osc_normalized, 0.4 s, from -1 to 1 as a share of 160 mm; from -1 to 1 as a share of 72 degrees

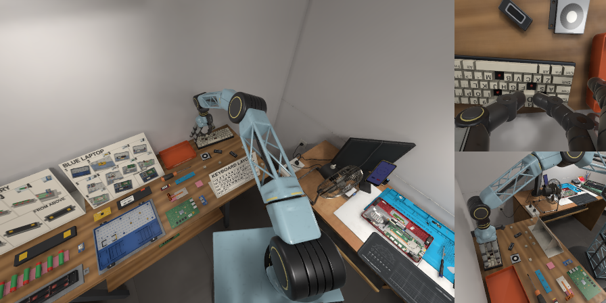R 913 278 87, 0 0 -100, -37 93 0, 9, tips 0 -19 175, 30 94 176, 0 13 177, -30 103 173. Camera 16 197 956, 63 -5 -77, -8 -100 0

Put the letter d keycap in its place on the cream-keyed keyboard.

[0.002, 0.006, -0.039, 0.000, 0.000, 0.000, 1.00, 0.000, 0.000, 0.000, 0.000, 0.000, 0.000, 0.000, 0.000, 0.000, 0.000, 0.000, 0.000]
